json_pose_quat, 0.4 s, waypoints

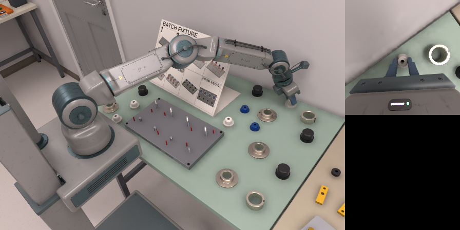R 753 -385 31, 35 -20 -92, -50 -86 -1, 28. Base. Camera -169 -729 850, 47 56 -68, 68 -72 -12
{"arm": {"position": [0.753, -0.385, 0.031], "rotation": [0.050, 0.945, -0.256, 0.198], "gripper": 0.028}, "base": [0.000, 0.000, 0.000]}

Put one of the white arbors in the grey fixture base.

{"arm": {"position": [0.752, -0.385, 0.050], "rotation": [0.049, 0.946, -0.252, 0.198], "gripper": 0.000}}
